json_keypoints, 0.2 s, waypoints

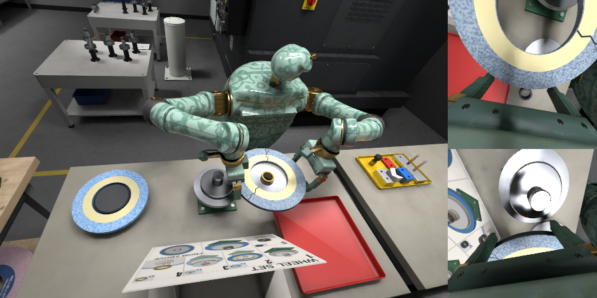R 507 -252 176, -1 18 -98, -100 5 2, 110. L 519 -8 180, -3 -19 -98, -100 5 3, 110. Base. Camera 848 -418 731, -64 22 -74, 21 97 10
{"right": {"points": [507.6, -272.9, 293.9, 571.8, -255.2, 174.7, 442.0, -248.3, 176.7]}, "left": {"points": [522.7, 14.9, 297.4, 453.7, -5.1, 181.4, 583.5, -11.0, 178.0]}, "base": [0.0, 0.0, 0.000]}

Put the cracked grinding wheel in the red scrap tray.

{"right": {"points": [522.9, -222.3, 292.6, 588.0, -201.6, 174.4, 458.2, -194.6, 175.6]}, "left": {"points": [536.6, 57.6, 295.4, 467.4, 35.3, 179.9, 597.3, 29.4, 176.5]}, "base": [0.0, 0.1, 0.000]}
